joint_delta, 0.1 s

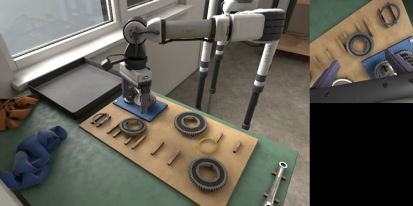R joints -30 106 91 89 82 84 -36, 810 -150 120, 17 -2 -99, -38 -92 -5, 104. Torso joints 555. Camera 1232 205 545, -66 -43 -62, -53 85 -3

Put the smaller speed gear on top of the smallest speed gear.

R508473534495532463430500
